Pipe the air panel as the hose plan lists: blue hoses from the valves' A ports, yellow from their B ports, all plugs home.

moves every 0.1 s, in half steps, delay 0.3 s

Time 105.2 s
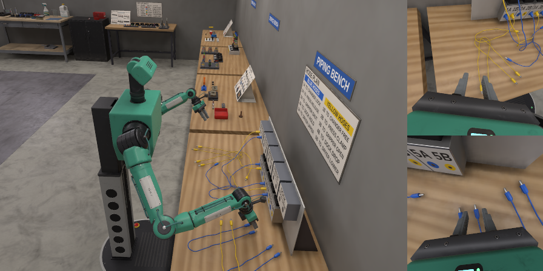C530 R572777517540591513532500405033e464743479 L511739734555580475458500409033e399740734

hold
hold
hold
hold
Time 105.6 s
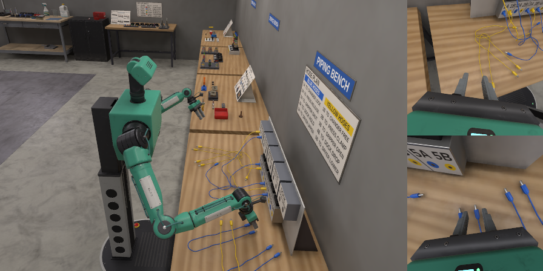C530 R572777517540591513532500405033e464743479 L506740738555579472455500411033e396741732

hold
R496498496 L498498496
hold
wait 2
R496512498500498500500
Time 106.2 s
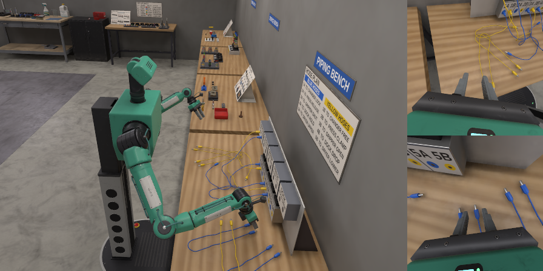C530 R572777517540591513532500405033e463743478 L506740738555579472455500410033e396741732

R494524498500496500500
R492538498500496500500
R492542498500494500500 L498498498
R494542498
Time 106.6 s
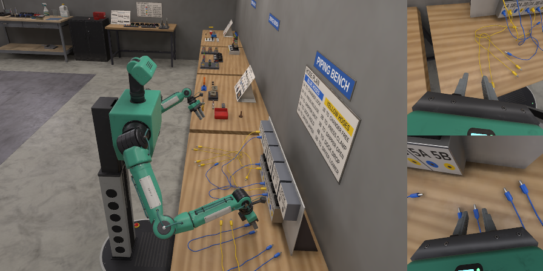C530 R572779516540591513533500406033e463744478 L506740738555579472455500410033e396741732

R496536498
R496528500500498500500
R496520498
hold
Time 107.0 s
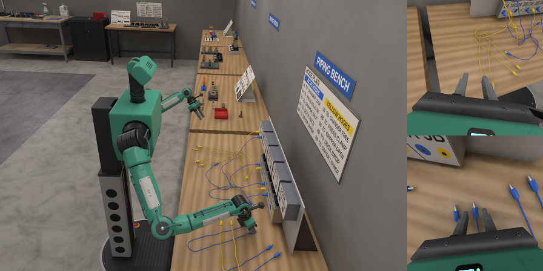C530 R570789516539591515536500407033e461746480 L506740737555579472455500410033e396741732

R498502500
hold
hold
R498500500500500500467
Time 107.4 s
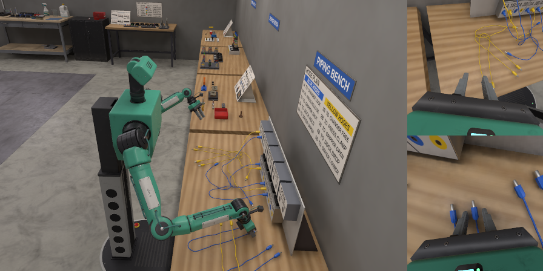C530 R570791516539591515536500407033e460746480 L506740737555579472455500410033e396741732

hold
hold
hold
R498492496
R496476496
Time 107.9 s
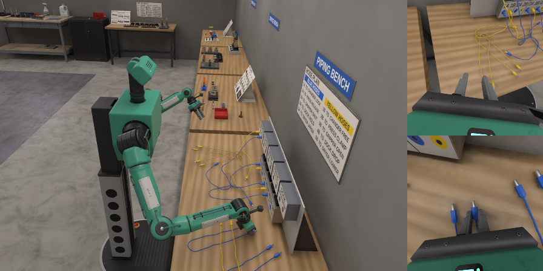C530 R570791516539591515536500407014e460746480 L506740737555579472455500410033e396741732

R492454496
R488434496
R490418512502506500500
R495408540502514500500
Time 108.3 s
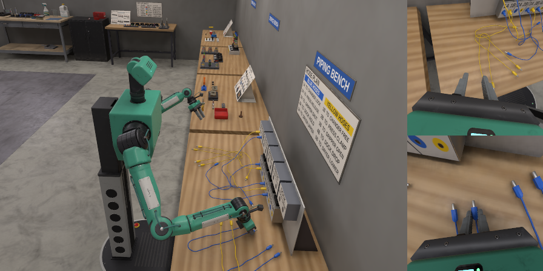C530 R569787516539591515536500407014e460745478 L506740737555579472455500410033e396741732

R499424572500524500500
R502452600498532500500
R506486616500536500500
R510508616500536500500
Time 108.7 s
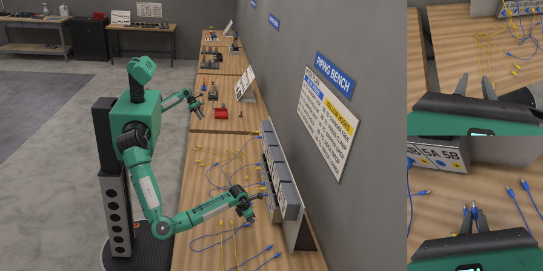C530 R568769523540591511527500404014e464743480 L506740737555579472455500410033e396741732

R526524594500530500500
R549532559500520500500
R562534525500510500500
R560530507
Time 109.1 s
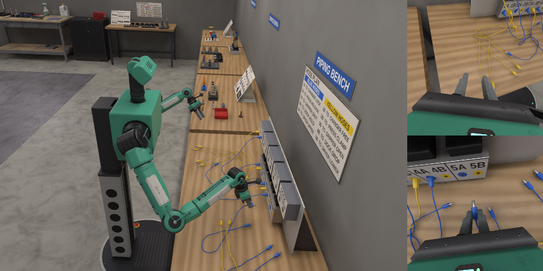C530 R571770547542591500502500400014e474750498 L506740738555579472455500410033e396741732

R550522497
R536514493
R522506496
hold
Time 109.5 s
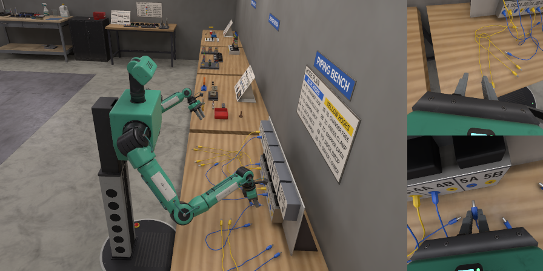C530 R584777551541591498497499400014e482748507 L506740737555579472455500410033e396741732

L498498498
hold
hold
R498500498
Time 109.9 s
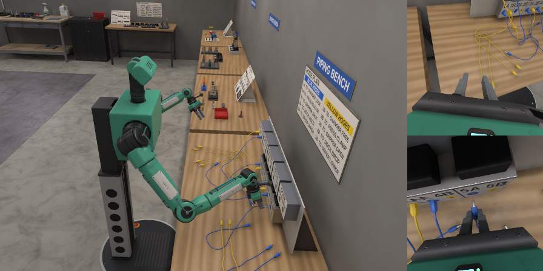C530 R587778550541591499498499400014e484748508 L506740738555579472455500410033e396741732

hold
R500498498
R502498496
R506498496
R508500496
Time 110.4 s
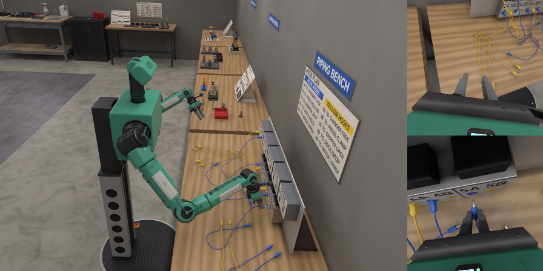C530 R587778550541591499498499400014e484748508 L506740738555579472455500410033e396741732

R510498496
R508498498
R508498498
R508498498
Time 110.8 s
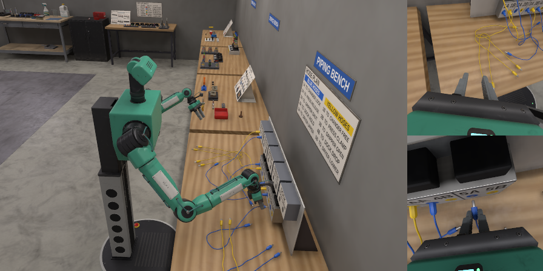C530 R589778550541591499498499400014e485747509 L506740738555579472455500410033e396741732

R510498498
R510498498
R510498498
R510498496
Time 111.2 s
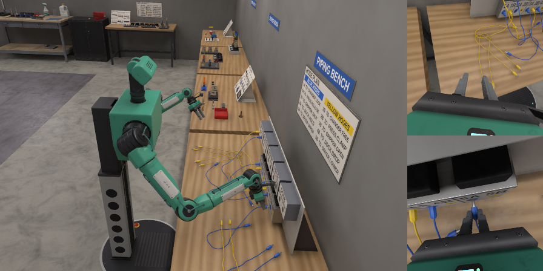C530 R591778550541591499498500400014e486746510 L506740738555579472455500410033e396741732

R512498496
R512498496
R512498496
R514500496
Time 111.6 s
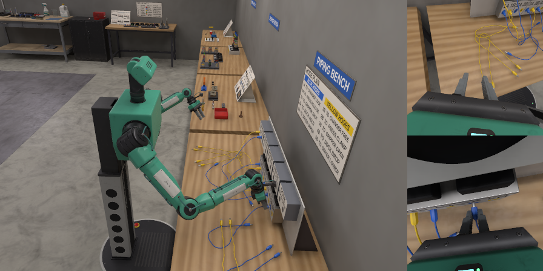C530 R593778550541591499498500400014e488745511 L506740738555579472455500410033e396741732

R516500496
R518500496
R516500496
R500500498500500498500
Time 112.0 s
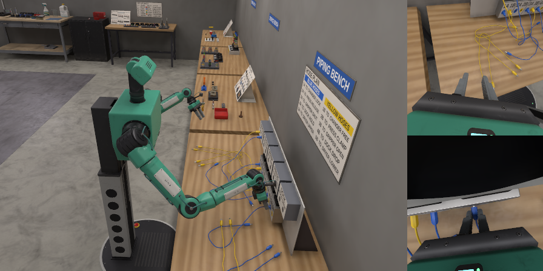C530 R595778550541591499498500400014e489744512 L505740738555579472455500411033e396741732

hold
hold
hold
hold
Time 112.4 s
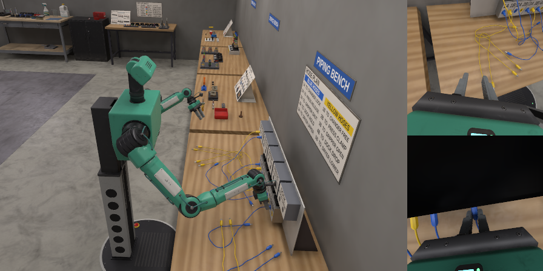C530 R595778550541591499498499400014e489744512 L506740737555579472455500411033e396741732

hold
R498498498
hold
R498498498500500500500
hold
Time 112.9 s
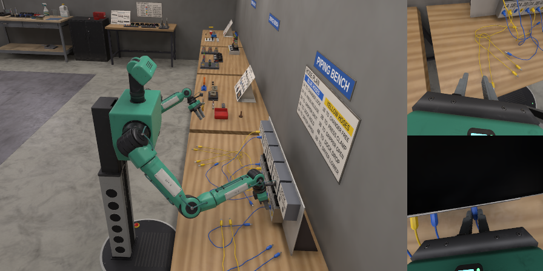C530 R595778550541591499498499400014e489744512 L506740737555579472455500410033e396741732

R498498498500500500519
hold
hold
hold
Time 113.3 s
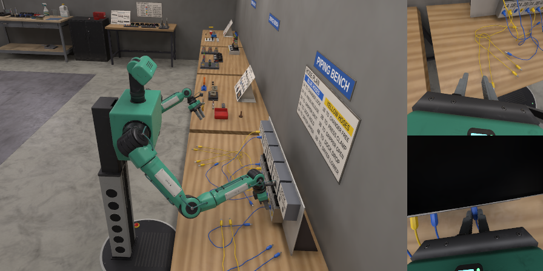C530 R595778550541591499498499400032e489744512 L506740738555579472455500410033e396741732

R496498498
R486490498502500498500
R472480498
R452468499
R436462499500496500500
